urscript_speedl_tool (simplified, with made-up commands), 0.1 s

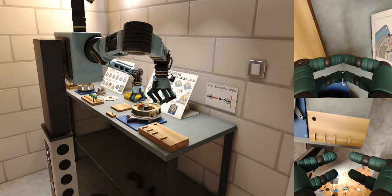R 67 327 979, 0 100 0, 70 0 -71, 20, tips 19 -18 109, 19 18 109, -19 18 108, -19 -18 109. L -63 492 1499, 0 100 0, 90 0 43, 0, tips 19 6 108, 19 -6 108, -19 -8 109, -19 7 109. Base. Camera 527, 0 29 96, 100 0 0

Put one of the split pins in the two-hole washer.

right: speedl(in_tool([0.000, 0.000, 0.000, 0.00, 0.00, 0.00]), a=5)
right: rq_move(210)
right: set_thumb([0.000, 0.000, 0.000])
right: set_index([0.000, 0.000, 0.000])
right: set_middle([0.000, 0.000, 0.000])
right: set_ring([0.000, 0.000, 0.000])
left: speedl(in_tool([-0.094, -0.161, -0.104, -0.01, 0.00, -0.43]), a=5)
left: rq_move(255)
left: set_thumb([0.000, 0.000, 0.000])
left: set_index([0.000, 0.000, 0.000])
left: set_middle([0.000, 0.000, 0.000])
left: set_ring([0.000, 0.000, 0.000])
set_base([0.000, 0.000, 0.00])
